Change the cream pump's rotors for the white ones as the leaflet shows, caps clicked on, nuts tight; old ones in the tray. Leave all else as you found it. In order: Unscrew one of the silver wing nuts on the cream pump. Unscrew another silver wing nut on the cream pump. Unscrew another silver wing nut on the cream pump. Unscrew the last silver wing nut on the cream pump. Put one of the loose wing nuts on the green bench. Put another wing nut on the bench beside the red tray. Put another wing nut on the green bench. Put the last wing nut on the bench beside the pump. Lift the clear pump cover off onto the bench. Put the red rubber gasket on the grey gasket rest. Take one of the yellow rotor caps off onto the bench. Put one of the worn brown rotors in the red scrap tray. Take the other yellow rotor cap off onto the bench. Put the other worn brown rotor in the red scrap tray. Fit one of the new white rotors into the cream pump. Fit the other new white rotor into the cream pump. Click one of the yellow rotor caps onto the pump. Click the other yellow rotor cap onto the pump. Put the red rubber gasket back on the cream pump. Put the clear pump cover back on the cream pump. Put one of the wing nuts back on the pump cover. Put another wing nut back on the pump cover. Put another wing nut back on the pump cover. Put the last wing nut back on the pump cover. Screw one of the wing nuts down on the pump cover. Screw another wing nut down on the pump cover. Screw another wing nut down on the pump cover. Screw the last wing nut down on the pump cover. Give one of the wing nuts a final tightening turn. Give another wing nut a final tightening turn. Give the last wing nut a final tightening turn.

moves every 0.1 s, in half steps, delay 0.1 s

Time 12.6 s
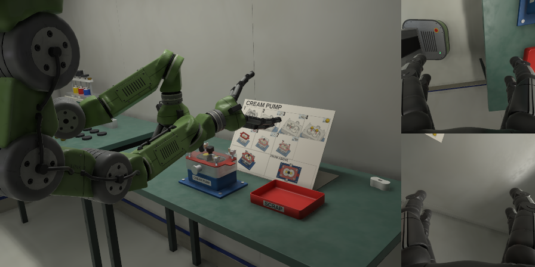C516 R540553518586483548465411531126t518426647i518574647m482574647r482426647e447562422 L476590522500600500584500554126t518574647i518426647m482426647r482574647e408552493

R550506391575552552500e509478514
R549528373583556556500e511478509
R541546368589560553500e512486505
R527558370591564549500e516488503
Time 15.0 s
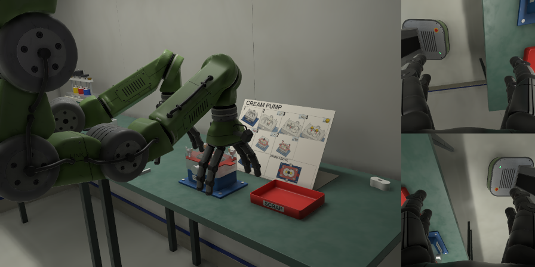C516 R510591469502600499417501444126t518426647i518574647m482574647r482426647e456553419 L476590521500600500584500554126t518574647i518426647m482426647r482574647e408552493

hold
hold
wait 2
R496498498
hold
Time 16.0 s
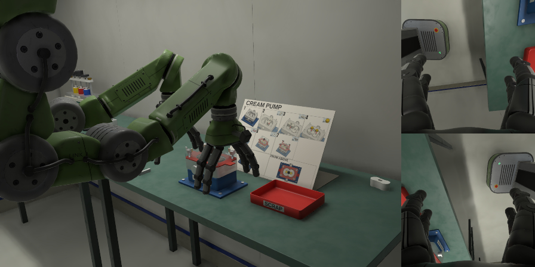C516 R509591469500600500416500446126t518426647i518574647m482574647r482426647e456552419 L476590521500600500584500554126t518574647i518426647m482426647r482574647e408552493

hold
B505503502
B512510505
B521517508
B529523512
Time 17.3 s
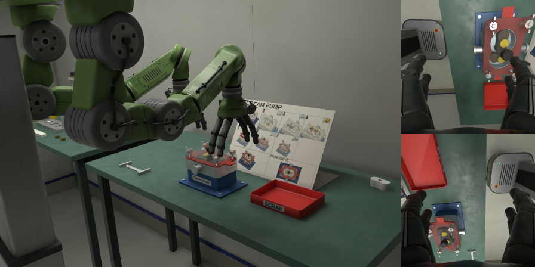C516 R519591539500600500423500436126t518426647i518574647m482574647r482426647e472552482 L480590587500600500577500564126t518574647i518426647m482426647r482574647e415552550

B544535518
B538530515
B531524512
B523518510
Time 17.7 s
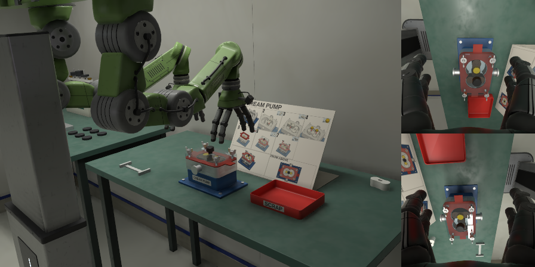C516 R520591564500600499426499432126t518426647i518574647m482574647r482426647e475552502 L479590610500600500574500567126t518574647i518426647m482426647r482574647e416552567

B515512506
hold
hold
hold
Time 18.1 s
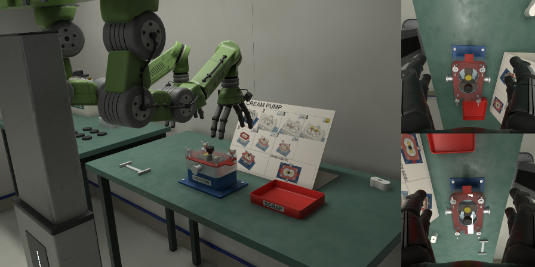C516 R520591572500600500427500431126t518426647i518574647m482574647r482426647e477552512 L478590617500600500573500568126t518574647i518426647m482426647r482574647e416552576

R502510496 L502508496 B501500500
R504526506 L504526506
R507542512e502518502 L505544512e502518502
R507550510e500506498 L505552510e498520500
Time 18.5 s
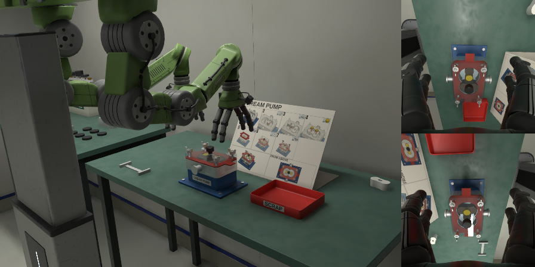C516 R521594571500600500427500431126t518426647i518574647m482574647r482426647e477554512 L479593616500600500573500568126t518574647i518426647m482426647r482574647e417553576

R502542502 L500544502
R500528498 L498528496
R500514494 L498512494
hold
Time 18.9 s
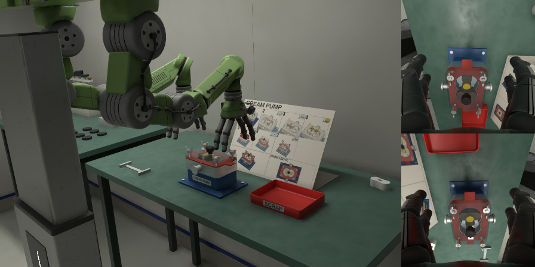C516 R522603573500600499427499431126t518426647i518574647m482574647r482426647e477556512 L480602618500600500573500568126t518574647i518426647m482426647r482574647e416557576

L500500498
hold
Re502514504 Le502498502
hold
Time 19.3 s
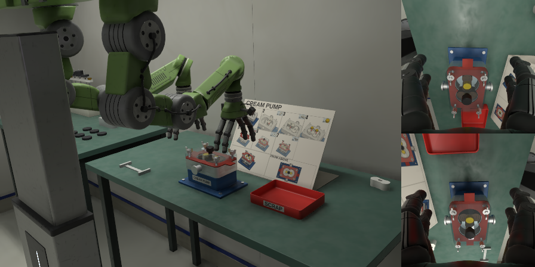C516 R522603573500600500427500431126t518426647i518574647m482574647r482426647e477557512 L480602618500600500573500568126t518574647i518426647m482426647r482574647e417558576

Lt500494503i500503502m500503502r500497502
Lt500466510i500516506m500516506r500484506
Lt500434508i500538510m500538510r500462510
Lt500411492i500550508m500550508r500450508
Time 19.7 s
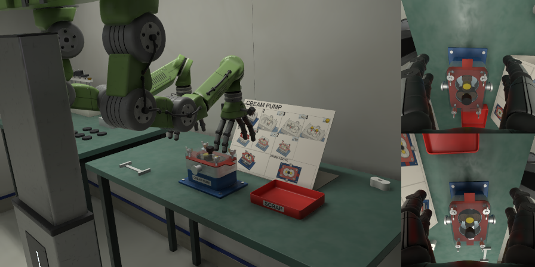C516 R522603573500600500427500431126t518426647i518574647m482574647r482426647e477559512 L480602618500600500573500568085t518542657i518440652m482440652r482560652e416558576

R498498500 Lt500418474i500547504m500547504r500452504
Lt500449475i500530500m500530500r500470500
hold
Lt499488492i500513499m500507498r500495499
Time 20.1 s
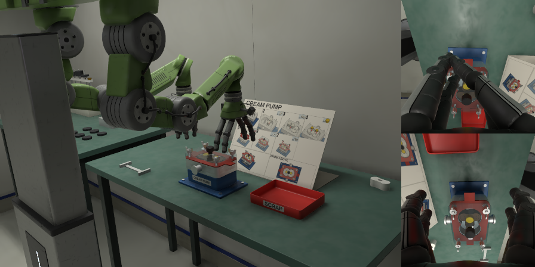C516 R522603573500600500427500431126t518426647i518574647m482574647r482426647e477559512 L480602618500600500573500568000t518477644i518468658m482485656r482515656e416558576

Lt496494496i500526490m500509492r500490492
Lt490507501i500526474m500507477r500492475
Lt485518503i500521456m500502460r500495459
Lt486520503i500519458m500495460r500504460
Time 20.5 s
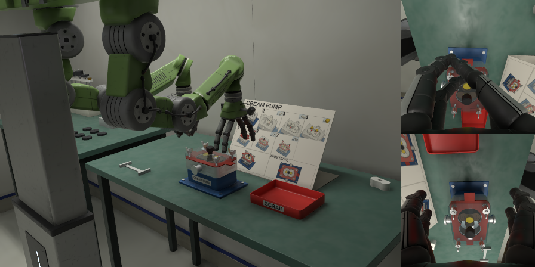C516 R522603573500600500427500431126t518426647i518574647m482574647r482426647e477559512 L480602618500600500573500568000t512480644i518474649m482494643r482506643e416558576

Lt493516503i500509470m500496476r500504476
Lt497507500m500500488
Li500497497m500498496r500503497
Li500499496r500502497
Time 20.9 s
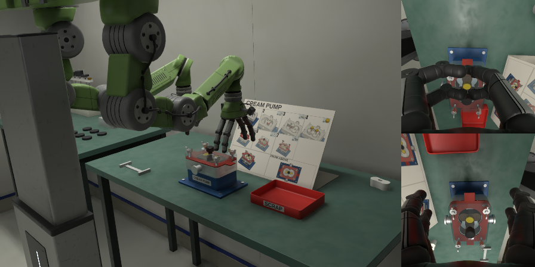C516 R522603573500600500427500431126t518426647i518574647m482574647r482426647e477559512 L480602618500600500573500568000t501499647i518489612m482491609r482510611e416558576

Rt500506503i500497501m500497501r500503501
Rt500534510i500484506m500484506r500516506
Rt500566508i500462510m500462510r500538510
Rt500589491i500450509m500450509r500550509
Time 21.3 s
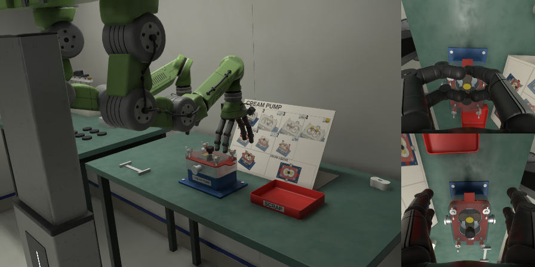C516 R522603573500600500427500431104t518446654i518566650m482566650r482434650e477559512 L480602618500600500573500568000t501500647i518489608m482489608r482511608e416558576

Rt500582474i500454504m500454504r500546504
Rt500551475
Rt500524484
Rt499513491i500488499m500493498r500507498
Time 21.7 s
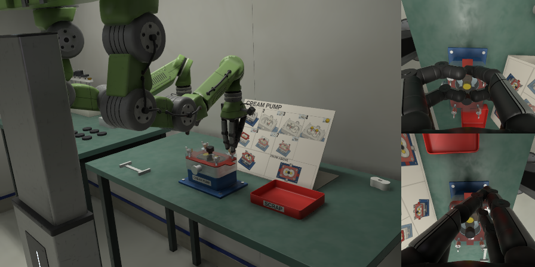C516 R522603573500600500427500431000t518523643i518533658m482517657r482483657e477559512 L480602618500600500573500568000t501500647i518489608m482489608r482511608e416558576

Rt497506496i500474490m500486491r500514490
Rt490491502i500472474m500492476r500508476
Rt485480504i500474457m500500460r500500460
Rt486479503i500482455m500504463r500496464
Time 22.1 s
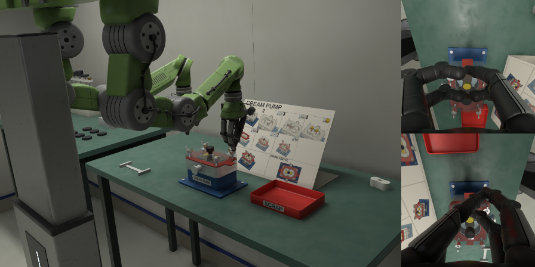C516 R522603573500600500427500431000t512521644i518527649m482506643r482494642e477559512 L480602618500600500573500568000t501500647i518489608m482489608r482511608e416558576

Rt494487502i500486467
Rt496494500i500502487m500502488r500496489
Rt498496500i500503497m500502495r500497495
Rm500502497
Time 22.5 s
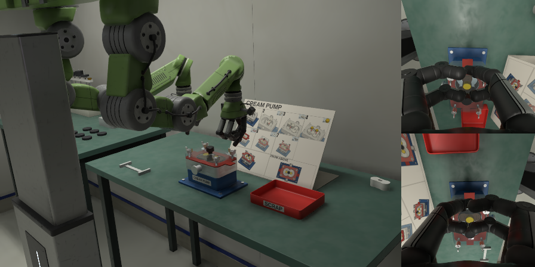C516 R522603573500600500427500431000t501503647i518509609m482509610r482490610e477559512 L480602618500600500573500568000t501500647i518489608m482489608r482511608e416558576

R498500500502498498500 L500500498502502498500
R494502504502490494500r500500499 L502500496504510498500
R490504507503482490500 L506502494508518496500
R489506511505474488500 L512504491514526493500
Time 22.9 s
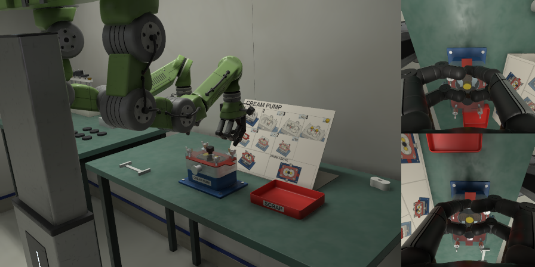C516 R522603574504600501432504426000t500500647i518511609m482511608r482489608e476560512 L481602617502600503578496563000t501500647i518489608m482489608r482511608e416559575

R489506513507470486500 L513506489516530491500
R489506513511468483500 L513506487515532489500
R489506513511468483500 L513506489515532487500
R491508513511468485500 L513508487513532487500
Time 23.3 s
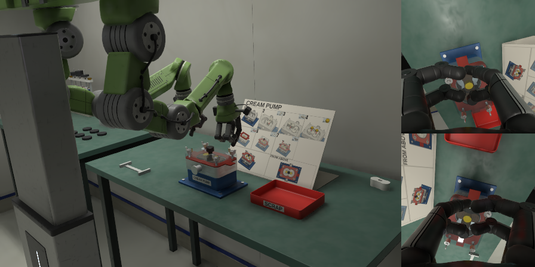C516 R520605577513599509449514415000t500500647i518511609m482511608r482489608e473563509 L484604616510599512588486545000t501500647i518489608m482489608r482511608e413562572

R491506515513466485500 L513506489513534487500
R491506515513468487500 L512506491513534485500
R491506513515468487500 L512508491511532483500
R491508513515466489500 L511510489509532483500
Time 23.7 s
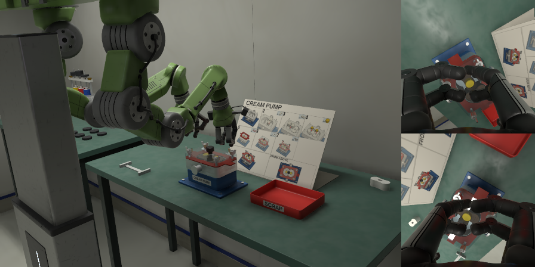C516 R518606580519596521473526407000t500500647i518511609m482511608r482489608e469567504 L487605614523596517594474520000t501500647i518489608m482489608r482511608e408566569

R491510513515468489500 L512508491509532483500
R491510511517470489500 L512510493509532483500
R492514508516474491500 L510514493507528486500
R494520506512480495500 L506520496505520490500
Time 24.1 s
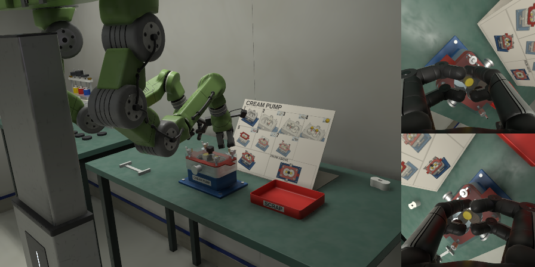C516 R517608584520591537498538407000t500500647i518511609m482511608r482489608e465571498 L491608612538591516593463496000t501500647i518489608m482489608r482511608e402570566

R498524504508488498500 L502526498502510494500
R500528502 L500530498500504496500
R504522498500498500500 L506522496
R512510491 L514510491
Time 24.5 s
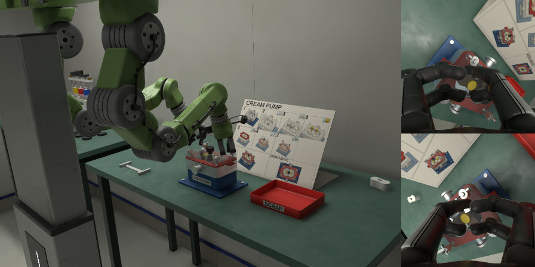C516 R516614585518589542505541409000t500500647i518511609m482511608r482489608e464573495 L492613612542589514590459489000t501500647i518489608m482489608r482511608e399572565

R520500491 L521502489
R524500495 L526498495
R526500503 L524498503
R525498513 L521498513t500503501
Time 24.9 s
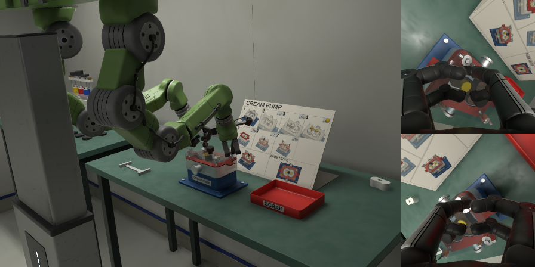C516 R521615584518589542506541409000t500501646i518511609m482511608r482489608e466573497 L497614610543589514590459489000t500497645i518489608m482489608r482511608e403572566

R521498521 L515498521t500504502
R513500525 L510500530t500504502
R503502526 L502500534t500502501
R493500526t501497502 L492498533t501501501
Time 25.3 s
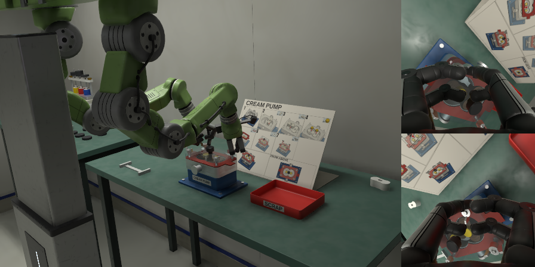C516 R525615588518589541506541409000t500502646i518511609m482511608r482489608e469573501 L499614615543589514590459489000t499501647i518489608m482489608r482511608e406572569

R489498519 L487496523
R490498509 L489498511t501499500
Rt499497501 Lt501497499
Rt499497501
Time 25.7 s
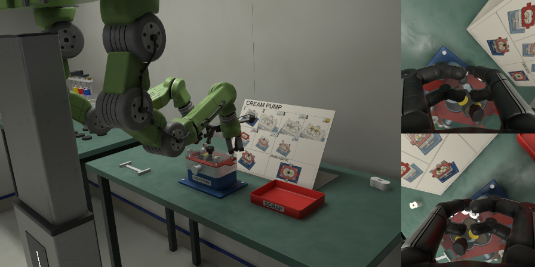C516 R524615591518589541506541409000t501501647i518511609m482511608r482489608e469573503 L498614618543589514590459489000t500504648i518489608m482489608r482511608e406572569

Lt501495498
hold
R492498502 L492498502t500495497
R482496505t499498500 L484498505t500495497
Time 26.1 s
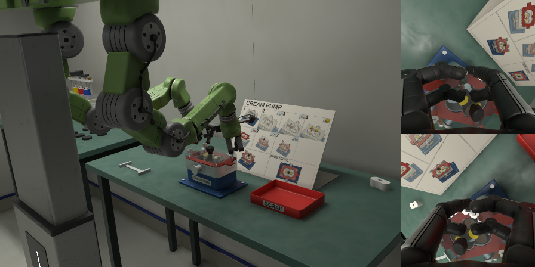C516 R524615591518589541506541409000t501500647i518511609m482511608r482489608e469573503 L498614618543589514590459489000t501502648i518489608m482489608r482511608e406572569

R474496505 L476496503
R470496502 L472496500t500495498
R470498494t498498500 L471498492
R471498486 L475498483
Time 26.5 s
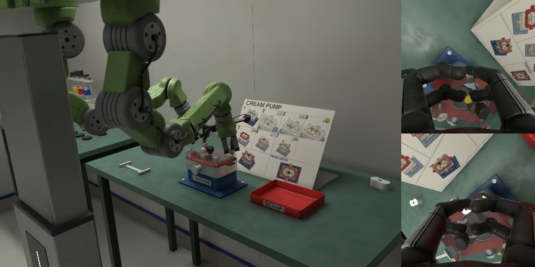C516 R519614592518589541506541409000t501498648i518511609m482511608r482489608e467573501 L493613619543589514590458489000t500500647i518489608m482489608r482511608e403572567

R475498477 L481498477
R483498475t499503499 L488498473t500497499
R492500472t499506498 L496498470
R502500472 L504500470t499500500
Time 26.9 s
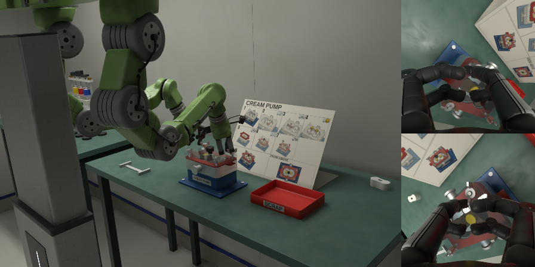C516 R515614588518589542506541409000t499495648i518511609m482511608r482489608e465574497 L491613615543589515590459489000t501497646i518489608m482489608r482511608e400573565

R511500475t500506497 L513498473
R519500481t501504498 L519498479t499503501
R525498487t501505498 L523498485
R528498494t501502499 L526498493t499504502
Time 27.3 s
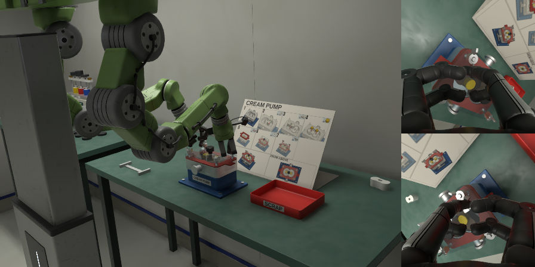C516 R517614584518589542506541409000t499499647i518511609m482511608r482489608e464574495 L493613610543589514590459489000t501496645i518489608m482489608r482511608e400573565

R528498502t501501499 L524500503t499505502
R529498510t501498500 L523500511t499506502
R523498519t501498500 L517500519t500506502
R513500523 L511498525t500506502
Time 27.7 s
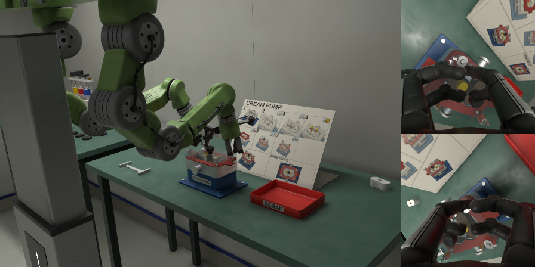C516 R523614585518589541506541409000t500502645i518511609m482511608r482489608e467573498 L498613611543589514590459489000t499498646i518489608m482489608r482511608e404572566

R503500526t501499500 L502498528t500506502
R495500526t500498501 L492500529t501503501
R487498523t500497502 L485500527
R477498515 L479498521t501498500
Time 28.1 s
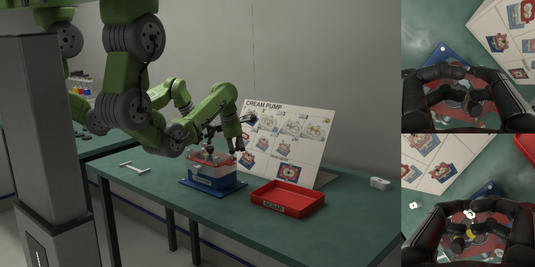C516 R524614590518589541506541409000t501503644i518511609m482511608r482489608e469573502 L498613617543589514590459489000t500505648i518489608m482489608r482511608e406572569

R472498510 L475498513t501498500
R468498504t499497502 L472498506t501497499
R468498496 L474498495t501495498
R469500486t498499500 L475498487t501494498
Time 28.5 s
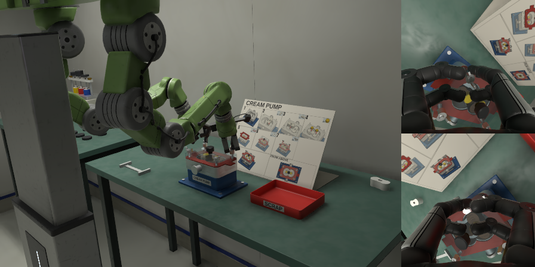C516 R519614592518589542506541409000t502500647i518511609m482511608r482489608e468573502 L494613619543589514590459489001t500506649i518489608m482489608r482511608e404572568

R473500479t498500500 L479498479
R481498475t498502499 L484498473t500493497
R490498472 L492500468t499492497
R500500470t499505498 L502500468t499493497
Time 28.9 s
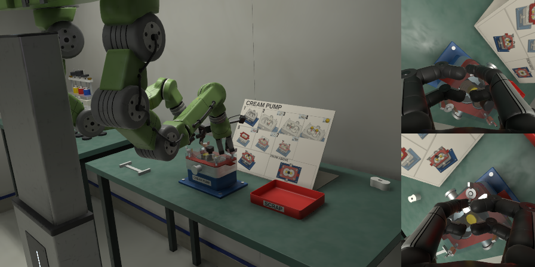C516 R515614588518589542506541409000t500496648i518511609m482511608r482489608e465574497 L490613615543589515590458489000t502500647i518489608m482489608r482511608e399573565

R511500473t500506497 L510498469t498496498
R519500479t500507497 L519498475
R525500487 L523498483t498501500
R528498492t501505498e508492508 L526500491
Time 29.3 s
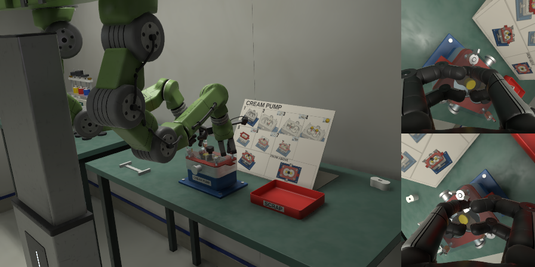C516 R517614584518589542506541409000t499499647i518511609m482511608r482489608e464574495 L493613610543589515590459489000t500494644i518489608m482489608r482511608e399573565

R528498500t501505498e511490511 L526500501t499504501
R527500511t501504498 L525500509t500506502
R523500517t501500500 L519500517
R517500523t501497501 L511500523t500506502
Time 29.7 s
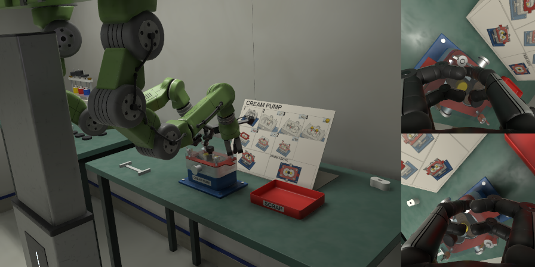C516 R523614585518589541506541409000t500506643i518511609m482511608r482489608e467572499 L498613611543589514590459489000t500496645i518489608m482489608r482511608e405572567

R507498526 L504500530t500503501
R495498526 L494500530t500503501
R487498523t500495502 L486498529
R479498517t500494503 L477498523t501502501
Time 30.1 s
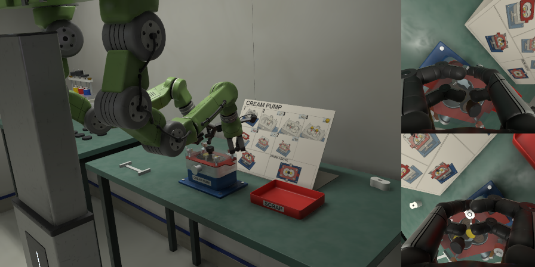C516 R524614590518589541506541409000t501505644i518511609m482511608r482489608e469572502 L499613617543589514590459489000t499503647i518489608m482489608r482511608e406571569

R473498512t499494503 L473498516
R470498504 L470498508
R468498496 L472498498t501497499
R469498488t498497501 L473498487t501496498
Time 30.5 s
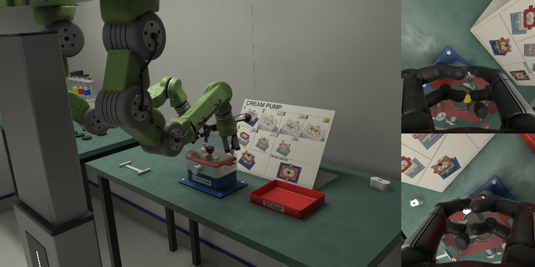C516 R520614592518589541506541409000t501499647i518511609m482511608r482489608e468572502 L494613619543589514590459489001t500506649i518489608m482489608r482511608e404572568

R473498481 L479498481t501495498
R479498475t498501499 L485498475
R486500473t499503498 L492498468t499496498
R498500470t499503498 L500498468t499495498
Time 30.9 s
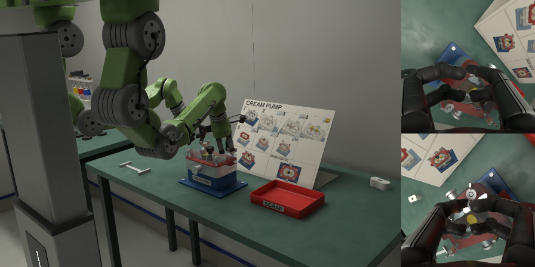C516 R515613588518589542506541409000t500495649i518511609m482511608r482489608e465573498 L491613616543589515590458489000t502504648i518489608m482489608r482511608e400572566

R509500473t499505498 L508500469t498496498
R517500477t500506498 L519498473t498496498
R523500485t501507497 L523500481
R528500492t501507497 L527500488
